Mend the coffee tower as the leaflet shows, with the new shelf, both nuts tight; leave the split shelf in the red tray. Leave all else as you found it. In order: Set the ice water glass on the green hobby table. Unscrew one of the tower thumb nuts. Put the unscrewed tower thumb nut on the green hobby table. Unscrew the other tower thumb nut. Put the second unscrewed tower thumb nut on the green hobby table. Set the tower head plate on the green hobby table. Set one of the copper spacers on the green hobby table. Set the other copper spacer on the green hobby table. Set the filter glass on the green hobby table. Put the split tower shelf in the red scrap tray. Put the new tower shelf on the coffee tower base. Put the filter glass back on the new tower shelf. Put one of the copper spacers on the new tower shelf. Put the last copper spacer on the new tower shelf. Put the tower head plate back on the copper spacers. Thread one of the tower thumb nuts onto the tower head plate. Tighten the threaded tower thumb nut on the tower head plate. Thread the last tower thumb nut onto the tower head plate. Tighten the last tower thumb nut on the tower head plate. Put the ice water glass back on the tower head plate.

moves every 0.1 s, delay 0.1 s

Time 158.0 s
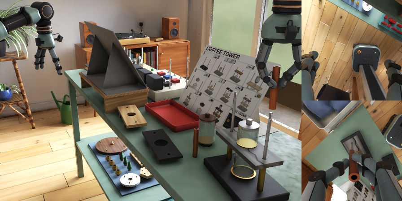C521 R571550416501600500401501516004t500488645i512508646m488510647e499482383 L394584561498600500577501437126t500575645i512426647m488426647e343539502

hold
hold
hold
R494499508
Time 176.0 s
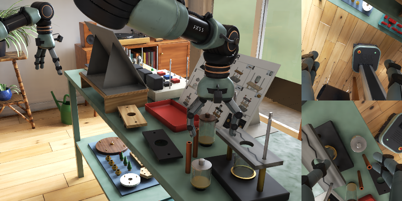C521 R540586430501600501400501506086t500448645i512551647m488551647e485502380 L394584561498600500577501437126t500575645i512426647m488426647e343539502

R526469513500487500500t500498500i500503500m500503500
R528474513500487500500t500492500i500508500m500508500
R529478511500487500500
R529486511500488499500
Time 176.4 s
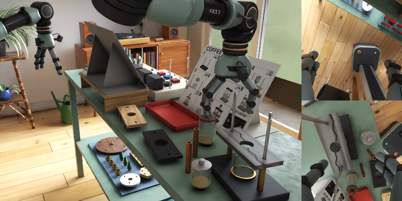C521 R552575436501600501401501487099t500441645i512557647m488558647e490501386 L394584561498600500577502437126t500575645i512426647m488426647e343539502

R525494510500489499500
R518497508500492499500
R512497506499494499500
R506497503
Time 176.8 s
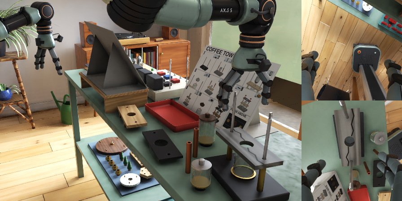C521 R562572440501600501404501474105t500438645i512560647m488560647e494505398 L394584561498600500577502437126t500575645i512426647m488426647e343539502

R501498501500499500500
hold
hold
hold
R499503500e500504501 L499504500e501504501
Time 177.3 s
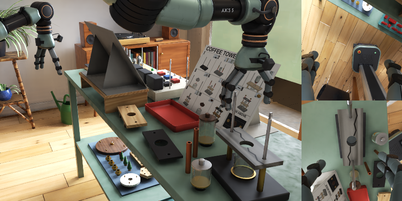C521 R563572440501600501404501472105t500438645i512560647m488560647e495506401 L394584561498600500577502437126t500575645i512426647m488426647e343539502

R498510500e500512501 L499511500e501511501
R498518500e500519501 L499519500e501518500
R498524500e499523502 L499525500e500521500
R499523500e500523503 L498524500e500521500
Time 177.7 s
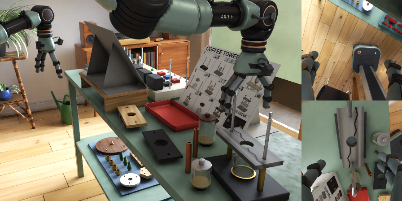C521 R563577440501600501404501472105t500438645i512560647m488560647e495510401 L394589561498600500577501437126t500575645i512426647m488426647e343543502

R499522500e500523502 L498522499e500521500
R499520500e500522501 L498521500e501521500
R498519500e500521500 L499520500e501521500
R498519500e500521500 L499520500e501521501
